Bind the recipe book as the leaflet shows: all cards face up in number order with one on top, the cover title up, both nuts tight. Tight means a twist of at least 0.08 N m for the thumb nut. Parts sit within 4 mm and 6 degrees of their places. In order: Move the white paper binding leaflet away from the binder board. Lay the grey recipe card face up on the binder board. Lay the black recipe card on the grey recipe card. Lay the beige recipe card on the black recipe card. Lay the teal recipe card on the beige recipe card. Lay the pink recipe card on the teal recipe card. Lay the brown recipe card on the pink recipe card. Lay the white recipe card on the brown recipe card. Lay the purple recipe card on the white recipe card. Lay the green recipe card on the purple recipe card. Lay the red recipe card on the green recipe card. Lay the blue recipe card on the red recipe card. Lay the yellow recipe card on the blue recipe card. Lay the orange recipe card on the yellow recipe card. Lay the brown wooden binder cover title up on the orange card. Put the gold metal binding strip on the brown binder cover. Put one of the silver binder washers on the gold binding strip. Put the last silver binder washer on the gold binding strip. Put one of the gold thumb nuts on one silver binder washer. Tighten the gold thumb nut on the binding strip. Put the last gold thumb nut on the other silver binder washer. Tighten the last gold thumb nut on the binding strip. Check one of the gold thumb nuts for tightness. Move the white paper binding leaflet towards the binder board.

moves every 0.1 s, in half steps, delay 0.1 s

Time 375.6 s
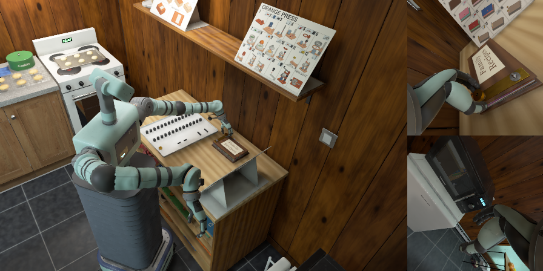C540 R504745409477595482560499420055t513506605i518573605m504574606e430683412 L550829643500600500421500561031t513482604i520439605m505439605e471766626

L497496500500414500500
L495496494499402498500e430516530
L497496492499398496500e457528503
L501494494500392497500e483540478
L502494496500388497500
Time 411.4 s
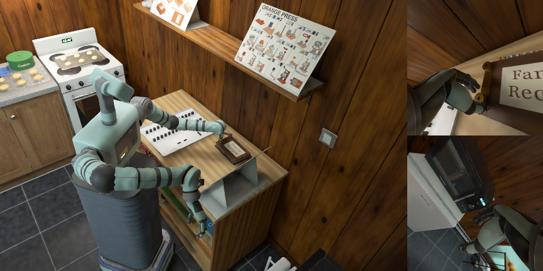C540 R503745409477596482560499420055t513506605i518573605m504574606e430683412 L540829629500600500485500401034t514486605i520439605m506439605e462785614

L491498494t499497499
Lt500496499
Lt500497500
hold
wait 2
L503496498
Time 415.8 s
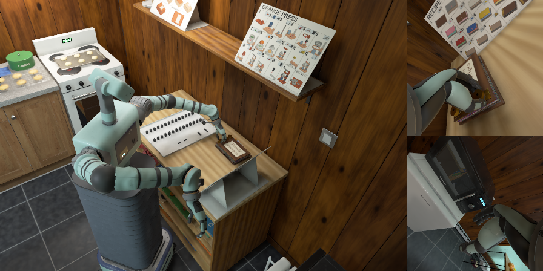C540 R504745409477595482560499420055t513506605i518573605m504574606e430683412 L539829628500600499427500568020t513476604i521444605m506443606e456763638

Lt500503500i500497500m500498500
Lt500505500i500495500m500496499
hold
Li499498500m500498500
hold
L497496500500478500500
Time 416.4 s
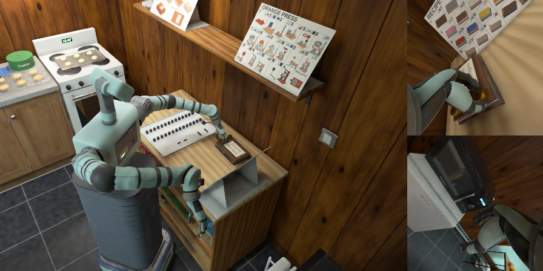C540 R504745409477595481560499420055t513506605i518573605m504574606e430683412 L539829628500600499427500568029t513481604i521439605m506439605e456763638

L498496501503436500500
L496496498503412500500e476454531
L494496492499414498500e477486515
L498496491498418497500e471544492
L500496497499410498500e474576472
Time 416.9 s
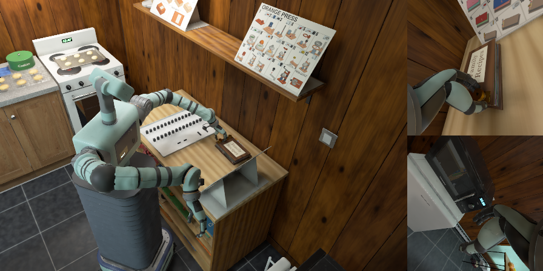C540 R503745409477595482560499420055t513506605i518573605m504574606e430683412 L539829628499600500402499519030t513481604i520439605m506439606e450757643

L501494502502400499500
L501494502504398499500
L500496500504398499500
L499496498503398500500
L496496498501400502500
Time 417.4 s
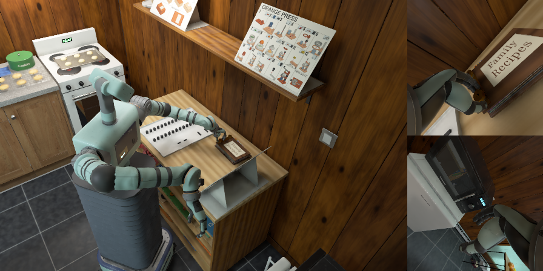C540 R504745409477595481560499420055t513506605i518573605m504574606e431683412 L540829628500600499425499433030t513481604i520439605m506439606e450777631

L496498498501400502500
L498498497502410503500
L496498495504448505500
L495498494502482503500t499497500i500503500m500504499
Lt499495500i500504500m500506499
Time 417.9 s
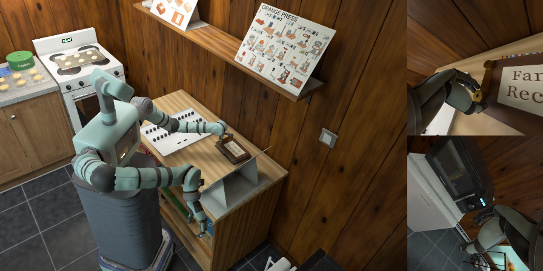C540 R504745408477595482560499420055t513506605i518573605m504574606e430683412 L540829628500600499495499400030t513481604i520439605m506439606e463787609

Li500504500m500506500
L497498500t500496500i500504500m500505500
Lt500496500i500505500m499500500
Lt500501500m500499500
L499498498500504500500t500499500i500501500m500502500
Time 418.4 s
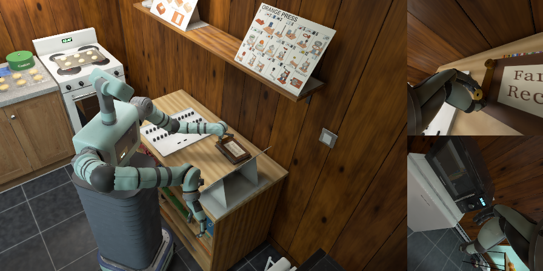C540 R503745409477596482560499420055t513506605i518573605m504574606e430683412 L540829628500600499497499400020t512477605i520444605m506445605e464787608

L497496500500520500500t501489497i499505499m500508498e487492525
L497496500500536500500t502481494i499509497m499511496
L496496501500542500500t502484495i499508497m499509496
L497496500500544500500t501483494i499508497m500509496
L497496500500544500500t501481493i498509497m500510496
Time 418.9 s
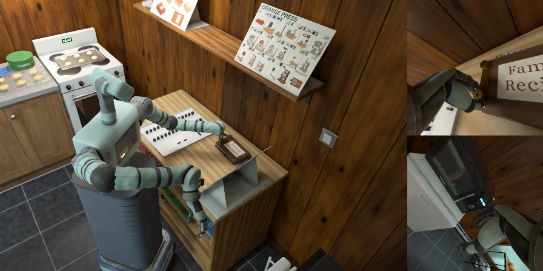C540 R504745409477595482560499420055t513506605i518573605m504574606e430683412 L540829627500600500475500403017t514475604i520446605m505446605e459786615

L497494500499542498500t500478492i498510497m500511496
L497494500499542498500t501477491i498511496m499512495
L497496500499544498500t501477490e478470544
L496496501500544500500
L497494502500542500500m500513494
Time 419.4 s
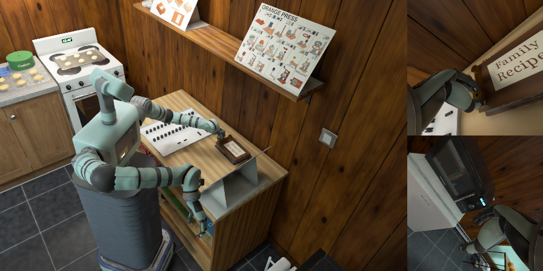C540 R504745409477595482560499420055t513506605i518573605m504574606e430683412 L540829627500600500438500422016t514474604i520446605m505446605e452780627

L498494501499542498500
L497494502499542498500t499477491
L497494502500542500500
L498494501500538500500
L498494501500524500500
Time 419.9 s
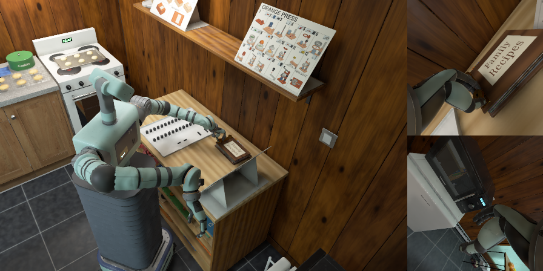C540 R504745409477595482560499420055t513506605i518573605m504574606e430683412 L540829627500600500412500453016t514474604i520446605m505446605e448772635

hold
hold
hold
hold
L497494502499518498500
L497494502500536500500
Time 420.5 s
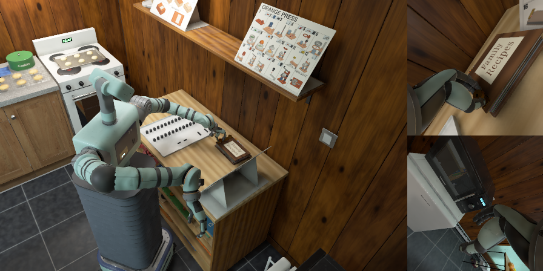C540 R504745409477595482560499420055t513506605i518573605m504574606e430683412 L540829627500600500407500464016t513475604i520447605m505446605e447770637

L497494502500540500500
L497496500500542500500t499477491
L497496500500542500500
L497494502500542500500
L497494502500542500500
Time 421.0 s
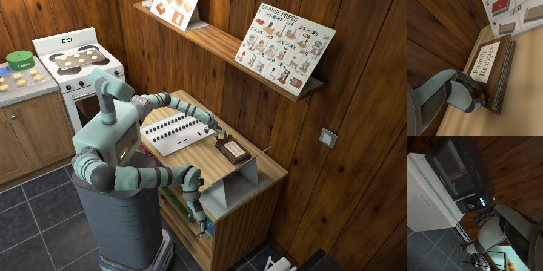C540 R503745409477595482560499420055t513506605i518573605m504574606e430683412 L539829627500600500400500503016t512474604i520447605m505445605e448762642

L498494501500542500500
L498494501499542498500
L498494501499542498500
L498494501500542500500
L498496501500542500500
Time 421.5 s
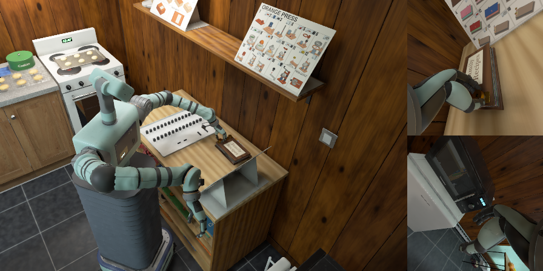C540 R504745409477595482560499420055t513506605i518573605m504574606e430683412 L539829628500600500409500542016t512474604i520447605m505446605e451759642

L498496501500542500500
L500494500500540500500
L500494500500526500500
hold
hold
